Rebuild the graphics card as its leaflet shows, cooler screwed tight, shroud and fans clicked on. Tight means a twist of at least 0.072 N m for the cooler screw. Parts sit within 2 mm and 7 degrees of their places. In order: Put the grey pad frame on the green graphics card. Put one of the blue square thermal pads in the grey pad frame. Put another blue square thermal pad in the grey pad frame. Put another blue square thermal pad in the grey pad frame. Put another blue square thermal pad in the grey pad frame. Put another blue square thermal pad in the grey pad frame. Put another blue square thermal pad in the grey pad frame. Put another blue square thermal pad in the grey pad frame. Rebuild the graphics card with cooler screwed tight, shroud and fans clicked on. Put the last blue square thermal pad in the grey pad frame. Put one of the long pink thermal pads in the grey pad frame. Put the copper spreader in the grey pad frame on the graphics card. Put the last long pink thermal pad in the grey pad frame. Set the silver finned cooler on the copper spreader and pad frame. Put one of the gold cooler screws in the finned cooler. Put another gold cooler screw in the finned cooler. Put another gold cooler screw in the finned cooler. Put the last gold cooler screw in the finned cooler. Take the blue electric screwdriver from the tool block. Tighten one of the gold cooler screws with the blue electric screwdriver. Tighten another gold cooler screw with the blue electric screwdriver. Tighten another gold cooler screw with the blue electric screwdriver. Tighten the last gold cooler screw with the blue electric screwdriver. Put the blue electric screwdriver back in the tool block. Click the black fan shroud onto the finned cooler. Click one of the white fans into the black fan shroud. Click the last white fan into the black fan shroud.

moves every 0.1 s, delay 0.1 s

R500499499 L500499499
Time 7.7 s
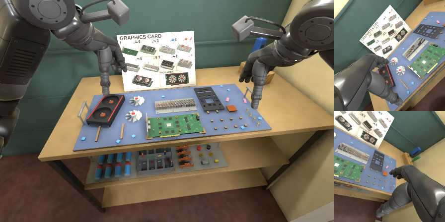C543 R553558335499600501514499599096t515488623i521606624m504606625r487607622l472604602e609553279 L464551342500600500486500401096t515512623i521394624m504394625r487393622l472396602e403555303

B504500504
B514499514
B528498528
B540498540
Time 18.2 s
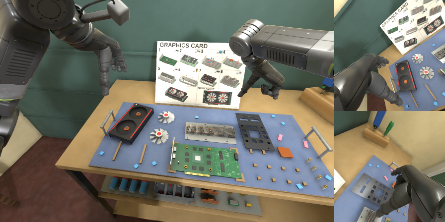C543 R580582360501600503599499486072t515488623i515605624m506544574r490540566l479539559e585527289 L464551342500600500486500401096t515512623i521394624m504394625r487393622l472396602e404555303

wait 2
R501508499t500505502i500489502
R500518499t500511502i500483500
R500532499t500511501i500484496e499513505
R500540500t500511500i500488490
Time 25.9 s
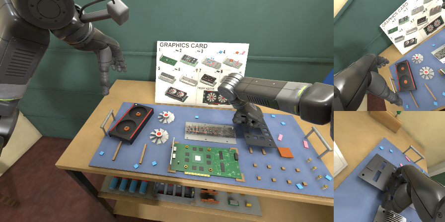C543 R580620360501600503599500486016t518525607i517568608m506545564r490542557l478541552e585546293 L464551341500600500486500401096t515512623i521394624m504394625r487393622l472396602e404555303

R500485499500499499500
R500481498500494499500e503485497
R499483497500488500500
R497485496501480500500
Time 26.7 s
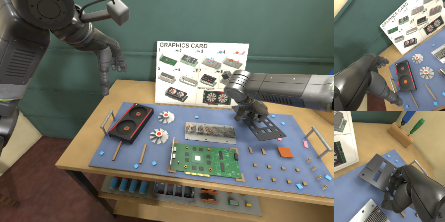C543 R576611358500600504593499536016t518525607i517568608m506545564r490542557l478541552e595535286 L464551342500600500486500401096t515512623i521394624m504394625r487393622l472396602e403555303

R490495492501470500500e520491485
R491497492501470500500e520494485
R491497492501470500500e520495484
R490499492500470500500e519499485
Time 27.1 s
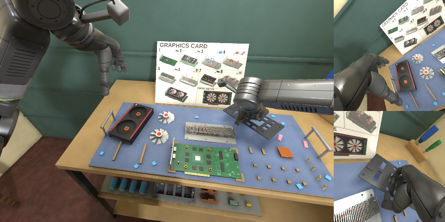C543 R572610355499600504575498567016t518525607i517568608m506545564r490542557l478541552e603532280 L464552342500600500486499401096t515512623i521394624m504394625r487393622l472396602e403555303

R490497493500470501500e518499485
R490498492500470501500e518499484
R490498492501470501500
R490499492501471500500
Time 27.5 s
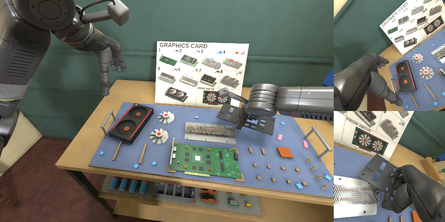C543 R568610353496600503541499591016t518525607i517568608m506545564r490542557l478541552e610532274 L464552342500600500486500401096t515512623i521394624m504394625r487393622l472396602e403555303

R490499492501470500500
R490499492500470501500
R490498493500470501500e514511488
R490498493500470501500e511509490
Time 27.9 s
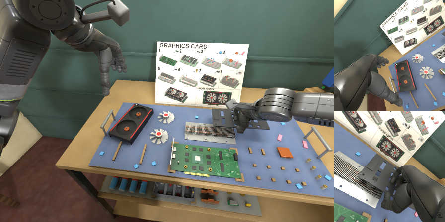C543 R563610349495600501501499600016t518525607i517568608m506545564r490542557l478541552e616534269 L464552342500600500486500401096t515512623i521394624m504394625r487393622l472396602e403555303

R490499492500470500500
R490498493500470500500
R489499492500470501500
R489498493501470501500
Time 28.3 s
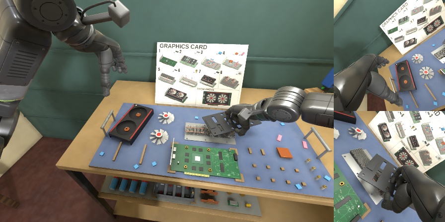C543 R559610346494600498457499590016t518525607i517568608m506545564r490542557l478541552e619537267 L464552342500600500486500401096t515512623i521394624m504394625r487393622l472396602e403555303

R490498493501469501500
R490498493501470501500
R490499492500470500500
R489499492500469500500
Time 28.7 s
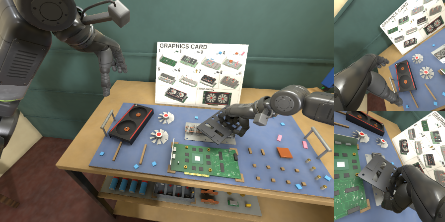C543 R555610343495600496425499566016t518525607i517568608m506545564r490542557l478541552e619544267 L464552342500600500486500401096t515512623i521394624m504394625r487393622l472396602e403555303

R489498492500469500500e492516512
R489498492500469501500e489513515
R489498492500470501500e487511516
R489499492500470500500e485511517
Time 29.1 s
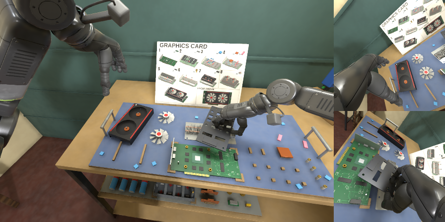C543 R551610339496600494404498529016t518525607i517568608m506545564r490542557l478541552e616549272 L464552342500600500486500401096t515512623i521394624m504394625r487393622l472396602e403555303

R490499493500470500500e483509517
R490499492500470500500t500518492i504482490m500500499r499501499l500501499e480507520
R489498492500470500500e478505520
R489499491499469500500e476505520
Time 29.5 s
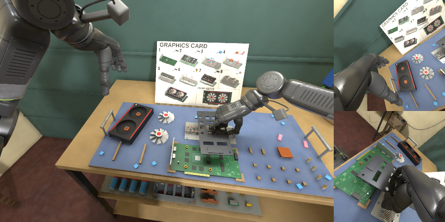C543 R547610336499600493401498488016t517525607i520568608m506545563r490543556l478542551e609552279 L464551342500600500486500401096t515512623i521394624m504394625r487393622l472396602e403555303

R489499492499470500500e474504520
R489499493499470500500e473503519
R489498493500470500500e472502518
R490499492500470500500e472501518
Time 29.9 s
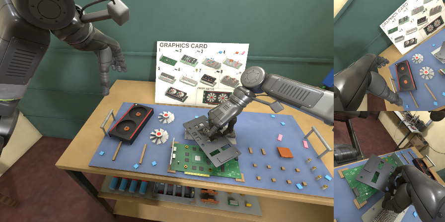C543 R544610334502600492414498449016t517525607i520568608m506545563r490543556l478542551e599553286 L464552342500600500486500401096t515512623i521394624m504394625r487393622l472396602e404555303

R490498492500470500500
R490499491499470499500e471498515
R489499492499470499500e470496513
R490501492499471499500e471497512
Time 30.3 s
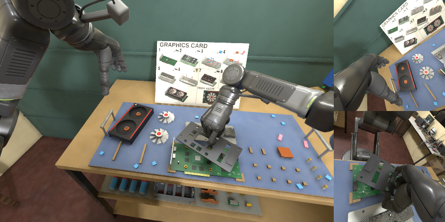C543 R541610331505600493438498422016t517526607i520568608m506545563r490543556l478542551e588552292 L464551342500600500486500401096t515512623i521394624m504394625r487393622l472396602e404555303

R490502493500471500500e473499510
R492504493500470500500e474501509
R493505494500472500500e477502508
R496504495499481499500t503518492e483501505
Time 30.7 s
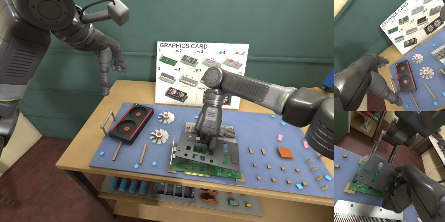C543 R538612329508600496473498404016t517526607i520568608m506545563r489543556l478542551e579552295 L464552342500600500486500401096t515512623i521394624m504394625r487393622l472396602e404555303

Re492501502
R501498499500499500500
hold
hold
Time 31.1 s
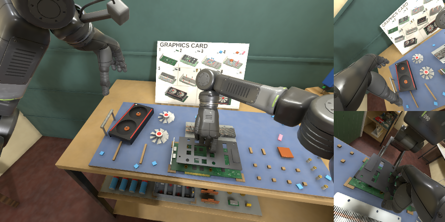C543 R537612329508600496480498402016t518525607i520568608m506545563r489543556l478542551e577552296 L464551342500600500486500401096t515512623i521394624m504394625r487393622l472396602e404555303

R499506498500495500500
R499513498500491500500
R499517498500492500500
R500514499
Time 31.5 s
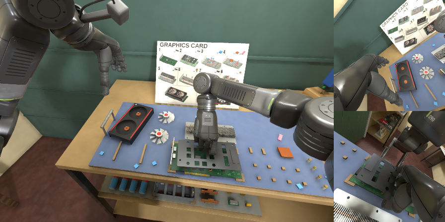C543 R537617329509600497488498401016t518525607i520568608m506545563r489543556l478542551e575555296 L464551342500600500486500401096t515512623i521394624m504394625r487393622l472396602e404555303

R500508498
R501502498
hold
hold
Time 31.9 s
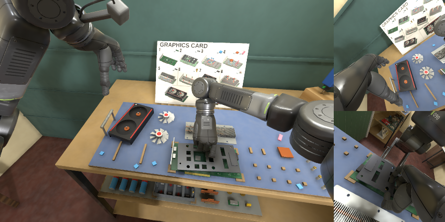C543 R537619329509600497489498401016t518525607i520568608m506545563r490543556l478542551e575556296 L464551342500600500486500401096t515512623i521394624m504394625r487393622l472396602e404555303

hold
R500499499499502501500
R500499500499504501500
R500499499499505501500
R501498499500505501500
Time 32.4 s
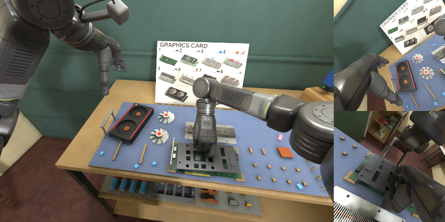C543 R537620329508600495484497401016t518525607i520568608m506545563r490543556l478542551e575557296 L464551342500600500486500401096t515512623i521394624m504394625r487393622l472396602e404555303

R501498499500503501500
R501498499500501501500
Rt503518493
hold
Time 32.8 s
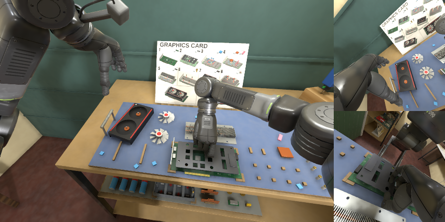C543 R537619329507600495482496402016t518525607i520567608m506545563r490543556l478542551e576557296 L464551342500600500486500401096t515512623i521394624m504394625r487393622l472396602e404555303

hold
hold
R501499498
R501500498
R500502498
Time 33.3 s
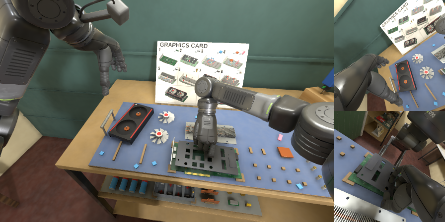C543 R537620328507600495482496402016t519525607i520567608m506545563r490543556l478542551e576557296 L464551342500600500486500401096t515512623i521394624m504394625r487393622l472396602e404555303

R500503499
R500504499500500501500
R501505499
R501498499500500500500
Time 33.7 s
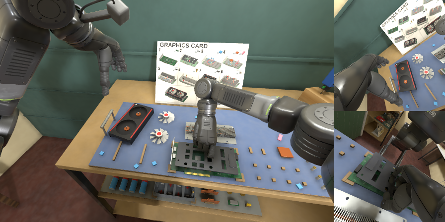C543 R537621329506600495482496402016t520525608i520567607m506545563r490543556l478542551e576558296 L464551342500600500486500401096t515512623i521394624m504394625r487393622l472396602e404555303

hold
hold
hold
hold
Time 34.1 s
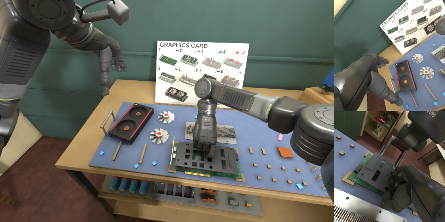C543 R537620328506600495482496402016t520525608i520567608m506545563r489543556l478542551e576558296 L464552342500600499486499401096t515512623i521394624m504394625r487393622l472396602e404555303

hold
R501496499t502519491i501483492
R501495499
R500495499
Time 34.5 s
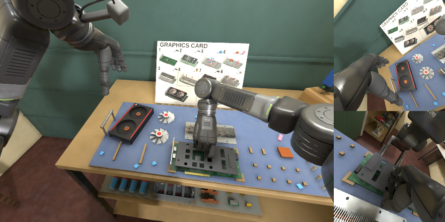C543 R537620328506600495482496402016t520525608i520567608m506545563r490543556l478542551e576557296 L464551342500600500486500401096t515512623i521394624m504394625r487393622l472396602e404555303

hold
hold
R501498499
hold
hold
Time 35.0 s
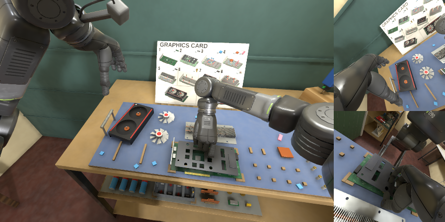C543 R536619328506600495482496402015t520526607i520567609m506545563r490543556l478542551e576557296 L464551342500600500486500401096t515512623i521394624m504394625r487393622l472396602e404555303

R501499499500499501500
R501499499500498502500
R500499499499497502500
R500498499
R500498499499498501500t502517492i501483489
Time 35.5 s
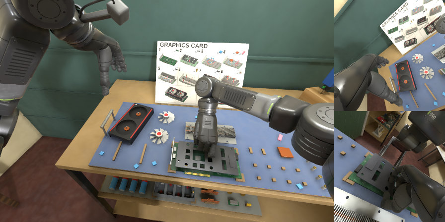C543 R536619329505600495485495401015t520526607i520567609m506545563r489543556l478542551e576558296 L464551342500600500486500401096t515512623i521394624m504394625r487393622l472396602e404555303

hold
hold
hold
hold
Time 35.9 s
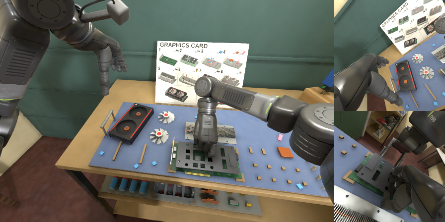C543 R536619329504600494486495401016t520525607i520567609m506545563r490543556l478542551e576558296 L464551342500600500486500401096t515512623i521394624m504394625r487393622l472396602e404555303

R500499498500500501500
R500500498
R501502499
R501503499
R501504499
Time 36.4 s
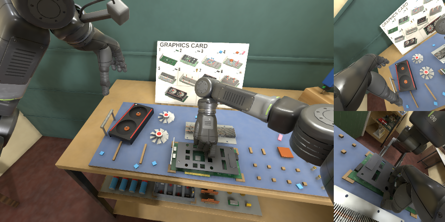C543 R536620329503600494486495401016t520525607i520567608m506545563r490543556l478542551e576558296 L464551342500600500486500401096t515512623i521394624m504394625r487393622l472396602e404555303

R501504498
R501505498
R501504498
R501504498
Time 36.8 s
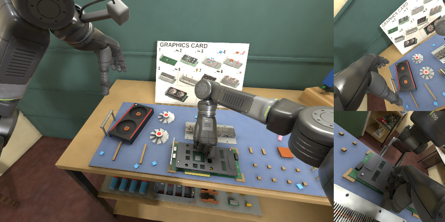C543 R536622328503600494486495401016t520525607i520567608m506545563r490543556l478542551e576559296 L464551342500600500486500401096t515512623i521394624m504394625r487393622l472396602e404555303

R501498499
hold
hold
hold
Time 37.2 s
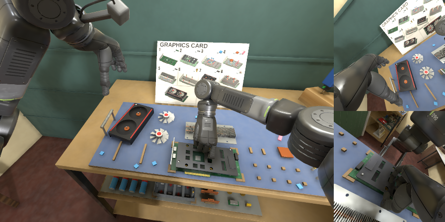C543 R536622328503600494486495401016t520525607i520567608m506545563r490543556l478542551e576560296 L464551342500600500486500401096t515512623i521394624m504394625r487393622l472396602e404555303

hold
hold
R501499499
hold
R501500499
R500500499
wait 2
R500499498
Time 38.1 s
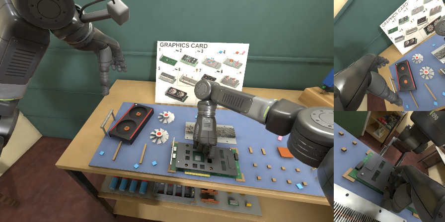C543 R536622329503600494486495401016t520525607i520567608m506545563r489543556l478542551e575560296 L464551342500600500486500401096t515512623i521394624m504394625r487393622l472396602e404555303

hold
R501498498
R502498498
hold
R502499499
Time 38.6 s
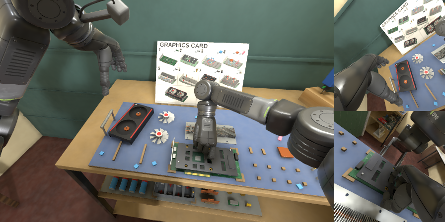C543 R536622328503600494486495401016t520525607i520567608m506545563r490543556l478542551e576560296 L464551341500600500486500401096t515512623i521394624m504394625r487393622l472396602e404555303

hold
R501499499
hold
R501500499
R501501499
R501502499
hold
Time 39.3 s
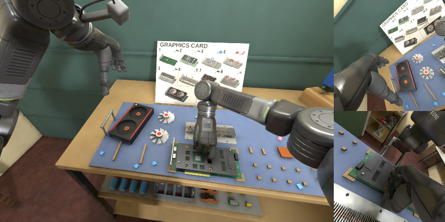C543 R536623329503600494486495401016t520525607i520567608m506545563r490543556l478542551e575560296 L464551342500600500486500401096t515512623i521394624m504394625r487393622l472396602e404555303

R501500498
hold
hold
Rt502515494i500485493
Rt501506498i500494498
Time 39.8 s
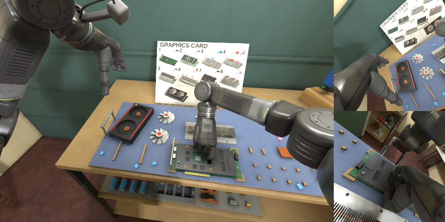C543 R536623328503600494486495401016t520525607i520567608m506545563r490543556l478542551e576560296 L464551342500600500486500401096t515512623i521394624m504394625r487393622l472396602e404555303

Rt500499500i501500500
Rt500498500i501501500
Rt500497500i500502499
R501499499500500501500t500497500i500504500m500500501
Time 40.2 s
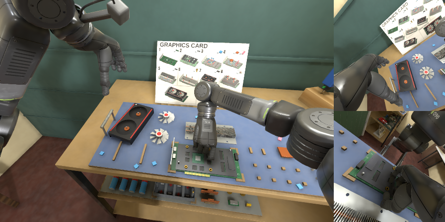C543 R536623328503600494486494401018t520523607i520568608m506545563r489543556l478542551e576561296 L464551341500600500486500401096t515512623i521394624m504394625r487393622l472396602e404555303

Rt498498500i498504500m500499505r500500503l500500503
Rt498500500i498502500m500500506r500498506l501498505
R500499499i497501500m500500506r501496505l501497506
R500495499t498501499m500500506r500498505l500499503
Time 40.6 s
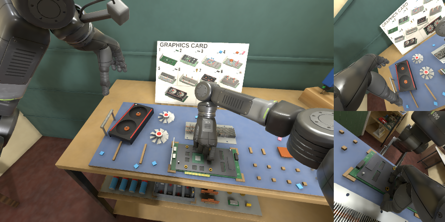C543 R536623328503600494486494401021t518522607i518571608m506544569r490541561l478540555e576561296 L464551342500600500486500401096t515512623i521394624m504394625r487393622l472396602e404555303

R500491499m500499505r500501503l500500502
R501491499r500501503l500500502
Rm500500502r500500502
hold
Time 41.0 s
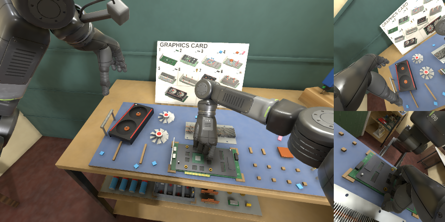C543 R536621328503600494486494401020t517523606i517572608m506544574r490541565l478540558e576560296 L464551342500600500486500401096t515512623i521394624m504394625r487393622l472396602e404555303

Rr500499501l501500501
hold
R500498499
R500495499l500499501
R499488498500502500500t501505500i500495499
R495481497500506500500
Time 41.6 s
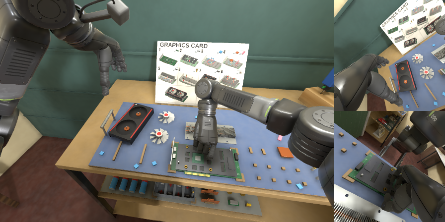C543 R536620329503600494486494401020t517523606i517571608m506544574r490540566l479539560e576559296 L464551342500600500486500401096t515512623i521394624m504394625r487393622l472396602e404555303

R485478495501511500500i501495500
R471480492501517500500i500498500e501490500
R459486489501521501500t500501500e499493500
R451492487502524501500i500497499l500500499e498498501
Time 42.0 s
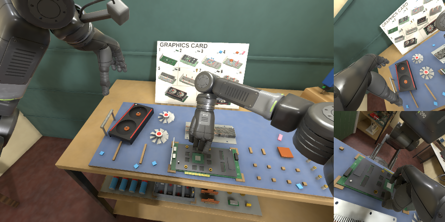C543 R526612326502600495465496406012t517528606i517566608m506544574r490540566l479539560e577555296 L464552342500600500486500401096t515512623i521394624m504394625r487393622l472396602e404555303

R447497486502526501500t500499500i500499500e497502501
R445500485502527500500t500502499i500497499e495502502
R444500485501527501500t500501500i500501500l501500500e493501502
R445502486502527501500e491500502
